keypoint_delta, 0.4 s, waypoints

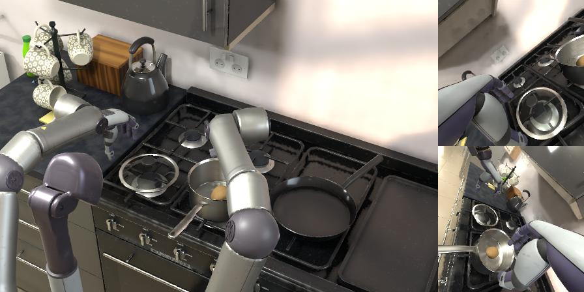R 47 1011 1180, 11 99 7, -39 -2 92, 60, tips 17 17 137, 26 94 139, 5 93 137, -16 97 134. L -258 1094 1358, 8 99 12, -53 14 -84, 80, tips 16 -3 137, 27 -99 138, 6 -99 138, -16 -100 134. Camera 1272, 1 63 78, 100 -2 0

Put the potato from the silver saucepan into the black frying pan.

R474551557533498513477500510t499490500i500502500m500503500r500500500 L429469468504499503489501502t500499500i500500500m500500500r500500500
